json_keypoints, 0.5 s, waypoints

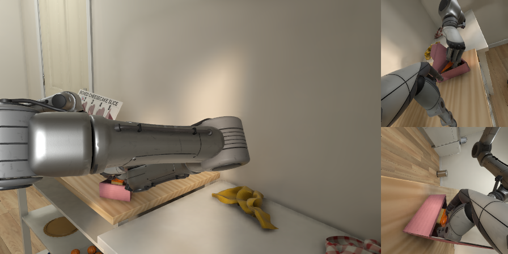R 614 31 53, 66 23 -72, -30 95 3, 17, tips 14 26 134, 16 70 136, 7 48 72, -11 45 64. L 634 171 94, 0 0 -100, -28 96 0, 71, tips 9 10 133, 17 -107 136, 6 -47 81, -11 -43 72. Base. Camera -119 -633 527, 85 45 -27, 48 -87 6
{"right": {"points": [535.0, 3.0, 139.4, 619.5, 13.1, 52.8, 608.4, 48.4, 53.9], "thumb": [14.5, 25.7, 134.0], "index": [16.1, 70.4, 135.7], "middle": [6.8, 47.5, 71.8], "ring": [-10.6, 45.4, 63.6]}, "left": {"points": [634.2, 170.4, 213.8, 621.7, 214.7, 94.0, 647.1, 127.1, 93.7], "thumb": [8.7, 10.3, 132.9], "index": [16.5, -107.3, 135.7], "middle": [6.4, -46.8, 80.6], "ring": [-11.2, -43.4, 71.8]}, "base": [0.0, 0.0, 0.000]}

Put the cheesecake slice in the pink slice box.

{"right": {"points": [536.0, 2.3, 134.1, 618.4, 19.5, 47.8, 611.6, 40.8, 48.5], "thumb": [16.5, 29.9, 133.4], "index": [16.6, 65.2, 134.6], "middle": [6.7, 47.8, 71.5], "ring": [-10.6, 45.1, 62.9]}, "left": {"points": [633.8, 170.6, 213.8, 622.0, 214.8, 94.0, 646.3, 127.7, 93.6], "thumb": [8.7, 9.5, 132.7], "index": [16.4, -111.9, 133.9], "middle": [6.3, -46.4, 81.5], "ring": [-10.7, -43.0, 72.2]}}
